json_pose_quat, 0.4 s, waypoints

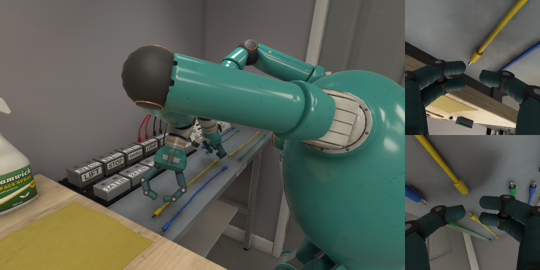R 414 -50 892, 3 -51 -86, 89 -37 26, 16, tips 0 -17 130, 12 16 131, -12 16 130. L 404 319 891, -1 50 -87, -87 -44 -24, 16, tips 0 17 130, 12 -16 131, -12 -16 130. Base. Camera 59 721 1262, 45 -83 -33, -87 -49 3
{"right": {"position": [0.414, -0.050, 0.892], "rotation": [0.237, 0.819, 0.507, -0.125], "gripper": 0.016, "thumb": [0.000, -0.017, 0.130], "index": [0.012, 0.016, 0.131], "middle": [-0.012, 0.016, 0.130]}, "left": {"position": [0.404, 0.319, 0.891], "rotation": [0.222, -0.838, 0.481, 0.134], "gripper": 0.016, "thumb": [0.000, 0.017, 0.130], "index": [0.012, -0.016, 0.131], "middle": [-0.012, -0.016, 0.130]}, "base": [0.000, 0.000, 0.000]}

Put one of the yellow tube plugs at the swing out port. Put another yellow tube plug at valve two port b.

{"right": {"position": [0.408, -0.041, 0.858], "rotation": [0.223, 0.825, 0.502, -0.134], "thumb": [0.000, -0.018, 0.130], "index": [0.012, 0.017, 0.130]}, "left": {"position": [0.402, 0.327, 0.856], "rotation": [0.223, -0.835, 0.485, 0.132], "gripper": 0.017, "index": [0.012, -0.016, 0.130], "middle": [-0.012, -0.016, 0.131]}}
